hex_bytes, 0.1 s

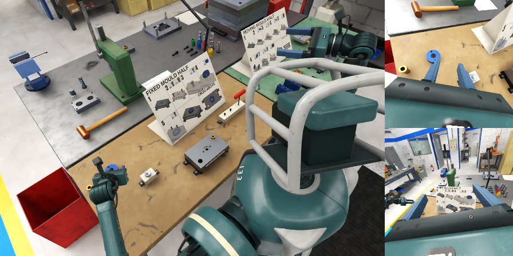R 287 415 691, -88 16 45, 44 -8 89, 110. L -325 814 459, -13 65 75, 98 0 18, 42. Base. Camera 948, -2 77 63, 100 3 0

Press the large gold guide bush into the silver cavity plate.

80080080080080080000078A6DE81286E7F679E9DF800800800
